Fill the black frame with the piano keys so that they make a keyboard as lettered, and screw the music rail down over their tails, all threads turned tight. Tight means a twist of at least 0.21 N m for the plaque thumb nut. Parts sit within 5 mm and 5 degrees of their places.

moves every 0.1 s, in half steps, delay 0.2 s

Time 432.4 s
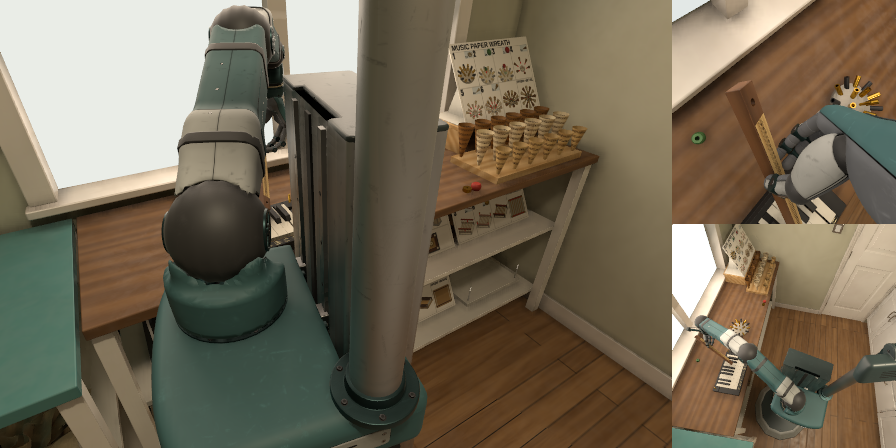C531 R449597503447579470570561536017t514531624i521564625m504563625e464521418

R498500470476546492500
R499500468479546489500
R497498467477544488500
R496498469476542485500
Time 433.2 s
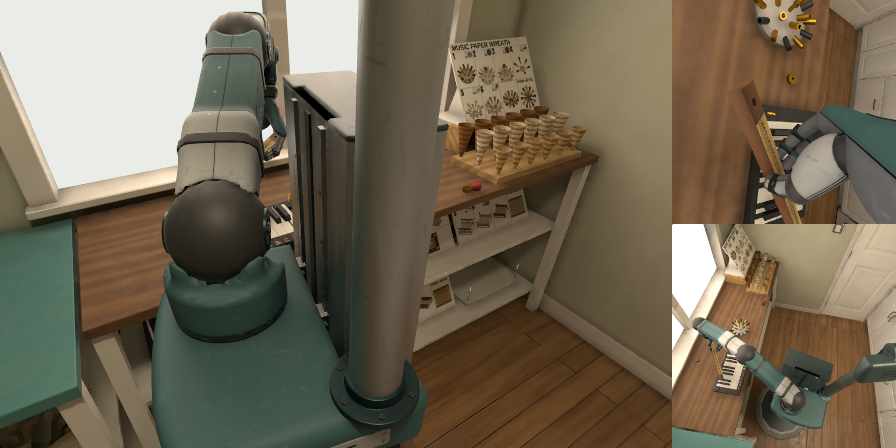C531 R448597490444581482580547463017t514531624i521564625m504563625e461524419

R495500471478540475500
R495500471479538473500
R493510470479536470500
R493526470479534470500
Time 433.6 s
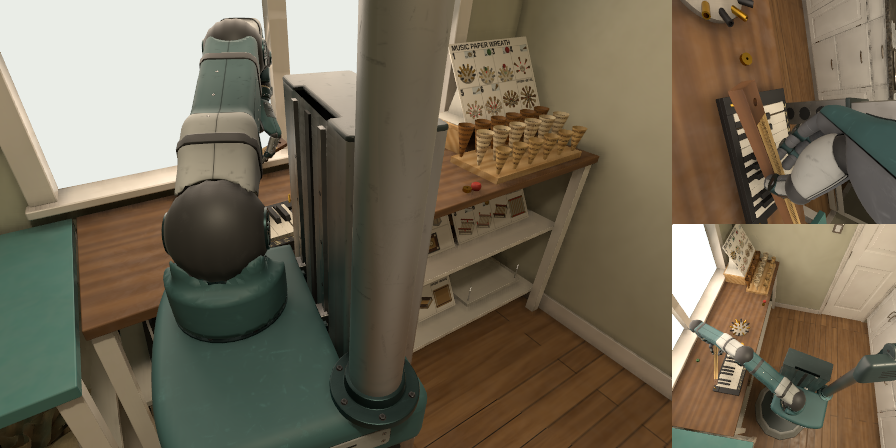C531 R447597483455588485571525434017t514531624i521564625m504563625e459528420

R494558475484528473500
R497586482488520478500
R500588488491512487500
R500570496496504495500
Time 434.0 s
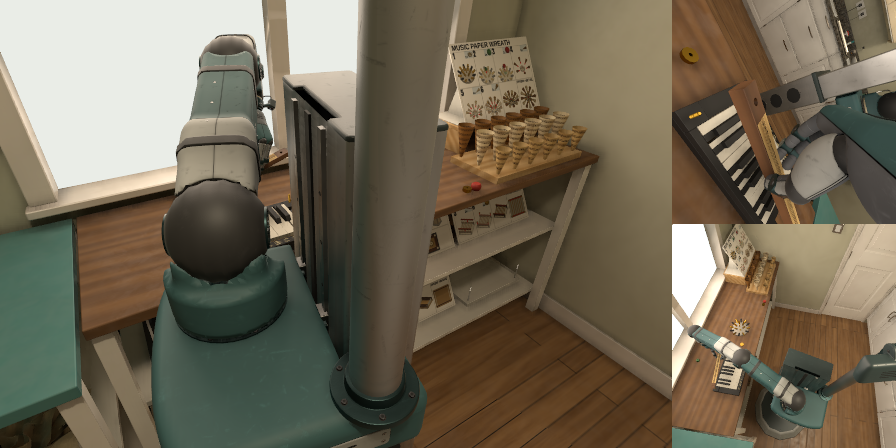C531 R447607477470594482556501417017t514531624i521564625m504563625e456537423

R499540497
Rt501518494i500486495
Rt500520494i500485495
Rt499520493
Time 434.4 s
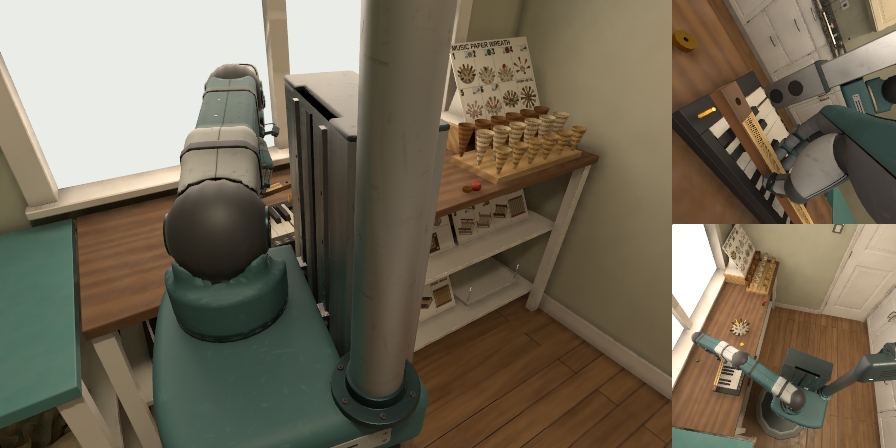C531 R447619476473594480552496415017t517531624i521564625m504562624e456544425

R498500499500500500500i499484494m500495498
R502502501
R503504502498502499500
R503506502
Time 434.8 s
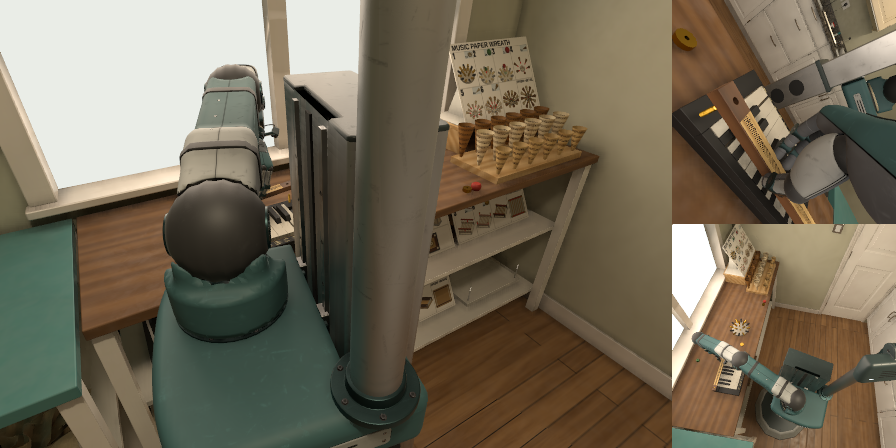C531 R447619476474594480552496415017t517531624i522564625m504562624e456544425

R502508501
R500508500500500500500
R497508501
R497504501
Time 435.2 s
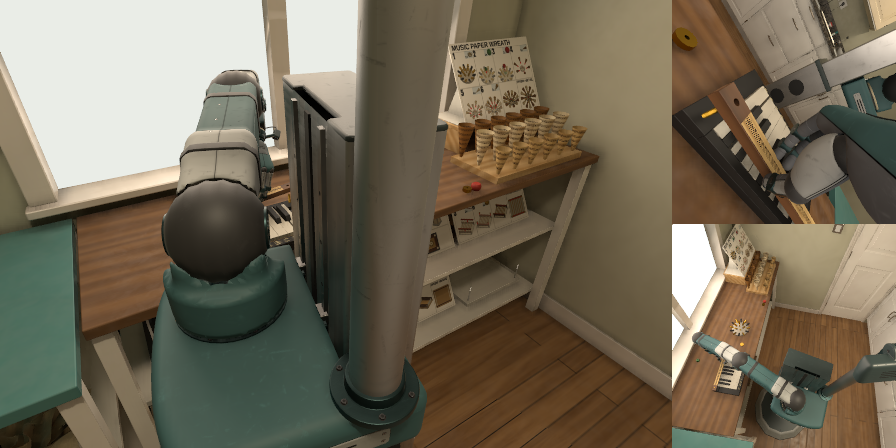C531 R448621476474594479551495414017t516531624i522564625m504562624e456547425

hold
hold
R498500499t499520493m501496499
R498502499
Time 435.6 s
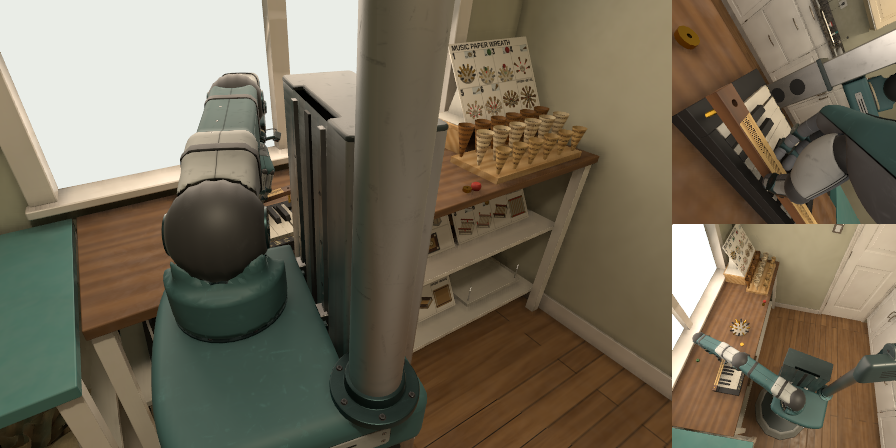C531 R448622476474594479551495414017t516531624i522564625m504562624e456548425

R498504499
R498508499
R498508499
R497508501
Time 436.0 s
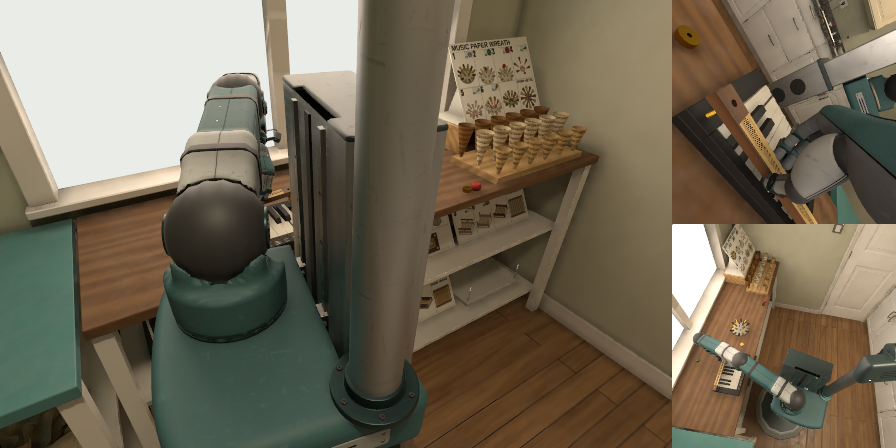C531 R448623476474594479551495414017t516531624i522564625m504562624e456548426

R496508500
R496508500
hold
hold
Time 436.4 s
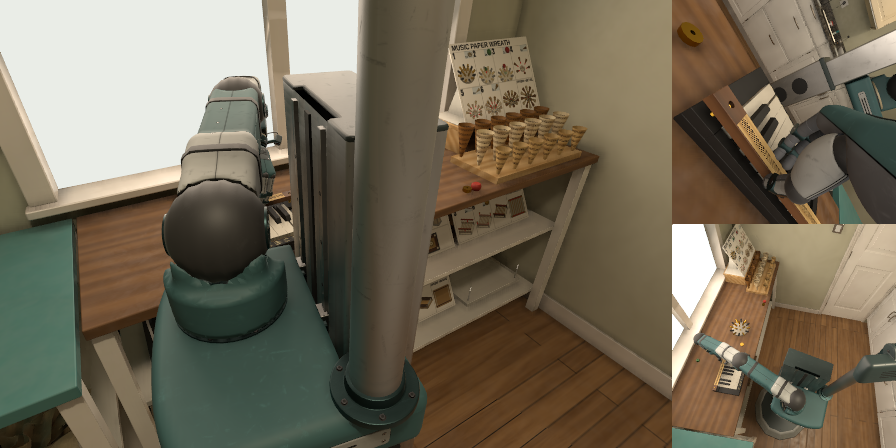C531 R448625476474594479551495414017t516531624i522564625m505562624e456549426

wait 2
R497500498501500498500
R494500498
hold
R494500498
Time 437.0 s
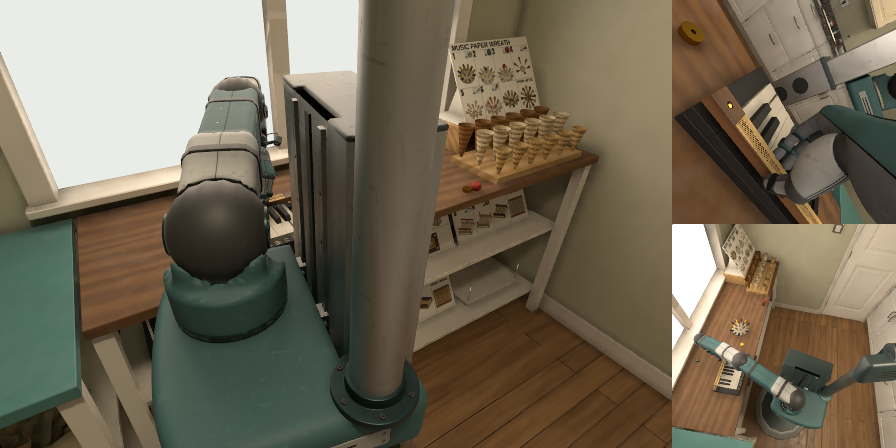C531 R448625476474594479551495414017t516531624i522564625m505562624e456549426

hold
hold
R497504501
R497508501t498520493
R497510501
